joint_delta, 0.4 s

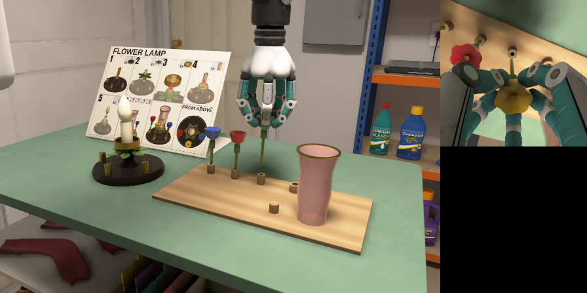R joints 14 54 79 0 46 112, 676 -154 152, 1 0 -100, -60 -80 -1, 26, tips 0 -21 146, 20 -7 146, 13 16 147, -12 17 146, -20 -6 146. Torso joints 830. Base. Camera -17 -339 338, 87 36 -33, 38 -92 1

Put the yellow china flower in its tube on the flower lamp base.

R457385693503421420485t500513494i485505492m488485490r511486491l517505491 B500500500
